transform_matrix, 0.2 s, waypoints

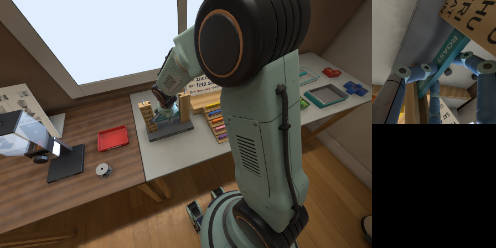R 483 68 118, 28 -4 -96, 96 -9 28, 34, tips 0 -2 142, 31 20 146, -31 20 146. Base. Camera 38 179 692, 52 -25 -82, -43 -90 0
matrix: 0.094 0.956 0.278 0.483 0.995 -0.088 -0.036 0.068 -0.010 0.280 -0.960 0.118; gripper: 0.034; thumb: 0.000 -0.002 0.142; index: 0.031 0.020 0.146; middle: -0.031 0.020 0.146
base: 0.000 0.000 0.000

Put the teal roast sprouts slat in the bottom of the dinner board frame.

matrix: 0.094 0.955 0.281 0.484 0.996 -0.087 -0.034 0.067 -0.008 0.283 -0.959 0.082; gripper: 0.019; thumb: 0.000 0.011 0.133; index: 0.026 0.009 0.144; middle: -0.025 0.009 0.144
